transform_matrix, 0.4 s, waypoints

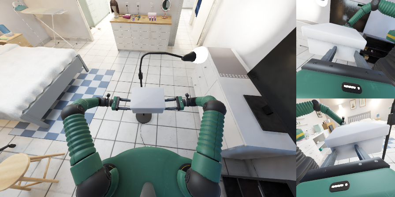R 542 -140 890, 0 98 -18, 100 0 0, 69. L 541 144 890, 0 -98 -18, -100 0 0, 68. Base. Head 0 54. Camera 108 0 1590, 58 0 -82, 0 -100 0
right matrix: 0.002 1.000 -0.002 0.542 0.178 0.002 0.984 -0.140 0.984 -0.002 -0.178 0.890; gripper: 0.069
left matrix: 0.000 -1.000 -0.001 0.541 -0.178 0.001 -0.984 0.144 0.984 0.000 -0.178 0.890; gripper: 0.068
base: 0.000 0.000 0.000
head: -0.001 0.950

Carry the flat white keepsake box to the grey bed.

right matrix: -0.003 1.000 -0.018 0.541 0.174 0.018 0.985 -0.129 0.985 -0.001 -0.174 0.891
left matrix: -0.003 -1.000 -0.013 0.541 -0.175 0.013 -0.985 0.134 0.985 0.000 -0.175 0.891
base: -0.001 0.004 0.033
head: 0.000 0.950
